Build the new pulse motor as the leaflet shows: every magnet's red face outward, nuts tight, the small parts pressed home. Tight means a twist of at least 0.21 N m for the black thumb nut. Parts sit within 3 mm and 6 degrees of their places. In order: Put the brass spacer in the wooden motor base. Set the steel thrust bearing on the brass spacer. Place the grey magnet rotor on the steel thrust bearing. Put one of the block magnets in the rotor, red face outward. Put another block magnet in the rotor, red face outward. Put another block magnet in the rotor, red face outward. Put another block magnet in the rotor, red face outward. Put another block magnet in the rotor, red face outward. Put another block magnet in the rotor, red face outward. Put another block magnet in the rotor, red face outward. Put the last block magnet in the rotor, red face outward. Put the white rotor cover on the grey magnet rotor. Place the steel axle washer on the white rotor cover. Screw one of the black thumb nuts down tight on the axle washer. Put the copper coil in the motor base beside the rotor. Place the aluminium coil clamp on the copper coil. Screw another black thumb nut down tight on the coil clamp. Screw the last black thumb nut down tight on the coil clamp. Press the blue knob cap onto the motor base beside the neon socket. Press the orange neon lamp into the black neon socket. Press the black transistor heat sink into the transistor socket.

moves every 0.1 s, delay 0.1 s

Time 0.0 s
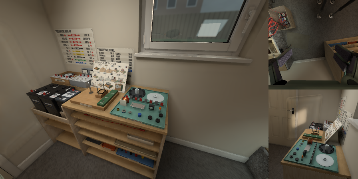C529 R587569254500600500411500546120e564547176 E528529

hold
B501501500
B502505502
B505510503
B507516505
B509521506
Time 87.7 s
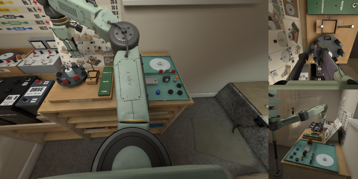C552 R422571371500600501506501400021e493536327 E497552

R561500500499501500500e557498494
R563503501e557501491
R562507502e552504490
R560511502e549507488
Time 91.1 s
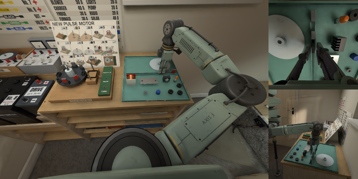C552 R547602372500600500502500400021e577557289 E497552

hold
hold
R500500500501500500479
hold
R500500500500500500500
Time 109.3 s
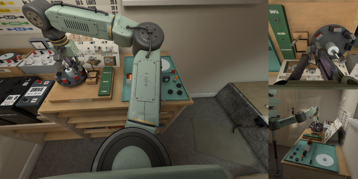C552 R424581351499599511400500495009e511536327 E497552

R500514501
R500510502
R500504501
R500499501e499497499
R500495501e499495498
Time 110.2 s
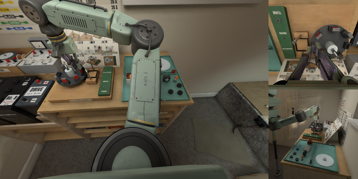C552 R424579350500600509400500495009e511535326 E497552

hold
hold
R501504500500499500500
R501508500500498500500
R501510500
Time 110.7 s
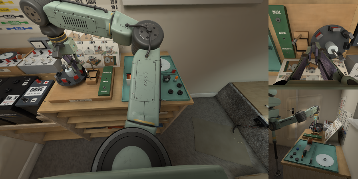C552 R424580351500600509400500494009e511535326 E497552

R501508499
R501507500
hold
hold
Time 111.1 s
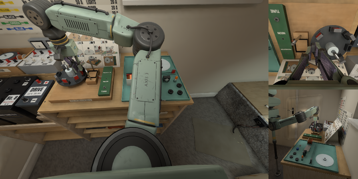C552 R424581350499600509400500493009e512536326 E497552

R501503501
R501499502
R500496502
R499493500
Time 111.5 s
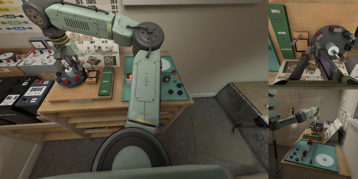C552 R424580351500600509400500493009e511536326 E497552

R499494499
hold
hold
hold
hold
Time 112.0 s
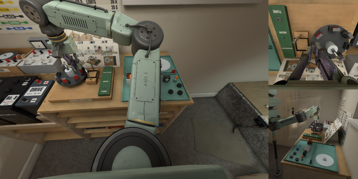C552 R424579351500600509400500493009e511535326 E497552

R500500502497500500500
R499499505494499500500
R498499509491499499500
R498499512489499499500
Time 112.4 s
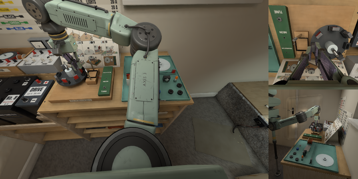C552 R424578352500600503400500492009e509537327 E497552

R499500510490500499500e487505503
R500500507494500500500
R500500503498500500500
hold
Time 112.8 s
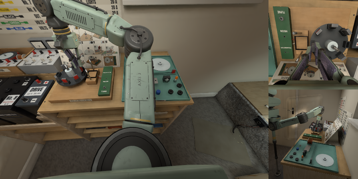C552 R423578356501600490400500492009e504539328 E497552

hold
hold
hold
R500505501
R501510501
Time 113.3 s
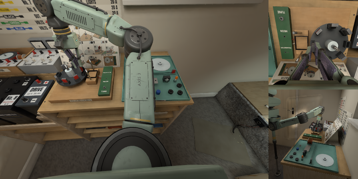C552 R423579356501599490400500492009e504539328 E497552

R501512500
R501512498500501500500
R501510498500502500500
R501507499500502500500
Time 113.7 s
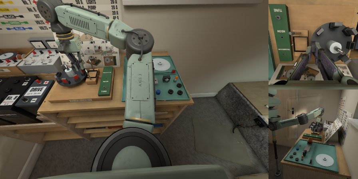C552 R424584356501599490400500493009e505542329 E497552

R501504499
hold
R500500500
hold
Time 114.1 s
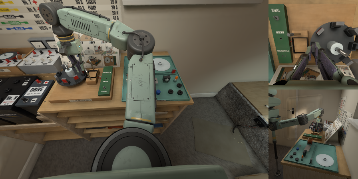C552 R424585355500599490400500494009e506543329 E497552

hold
R500500500500501500514
R500500500500501500512
hold
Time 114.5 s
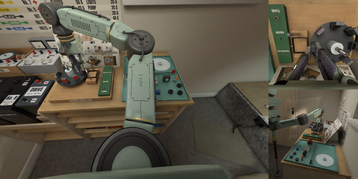C552 R424585355500599490400500495013e506543329 E497552

hold
hold
hold
R500493500
R501484500500499500500
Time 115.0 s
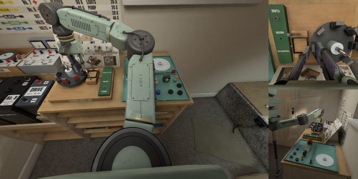C552 R424585355500599490400500495021e506543329 E497552

R506473500500498500500e500485494
R514467501500495500500
R531473503501490500500
R546485507501485500500
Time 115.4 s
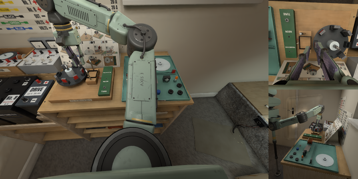C552 R428573356501600490401500489021e507538327 E497552

R555498508501482500500e543503494
R557507508501482500500e547507492
R560510508501481500500e548511490
R562510507500481500500e547513487
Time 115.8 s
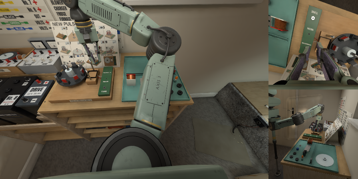C552 R452573359502600493407500463021e525539325 E497552

R563510507500482500500e547504479
R564511508501482500500e545501475
R566511508501481500500e544503473
R564510508501481500500e539500471
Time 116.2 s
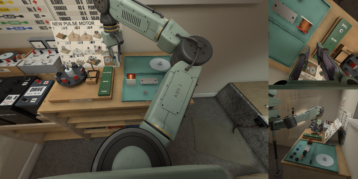C552 R480577362503600495421500439021e546542316 E497552

R562509508501481500500e535504472
R561509507501481500500e532509474
R560509507500482500500e527503473
R561509507500481501500e525503472
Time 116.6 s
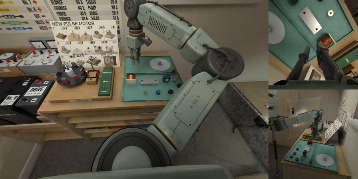C552 R508582366503600498442500419021e562545304 E497552

R560510508501481501500e522509476
R559513509501482500500e518504477
R561513510501481500500e515502479
R561511509501481501500e513508485
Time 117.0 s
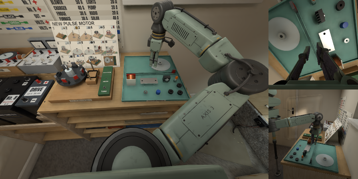C552 R534587369502600499466500406021e572546292 E497552

R560512507500482501500e512514487
R557511505500483500500e509512490
R544509504501487500500e506508494
R531507503501490500500
